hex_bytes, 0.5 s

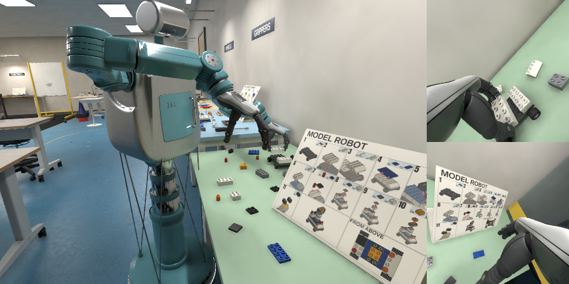R 80 178 636, 0 100 0, 84 0 -55, 96, tips 15 -12 123, 21 106 124, 4 106 125. L 303 368 1159, 0 100 0, -100 0 -5, 57, tips 15 -9 124, 24 -81 125, 7 -81 125. Base. Camera 458, -1 27 96, 100 4 0

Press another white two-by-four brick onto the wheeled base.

80080080080080080000080080080080080080080080080083A70F9498008037378FC800800800800800800800800800800800800
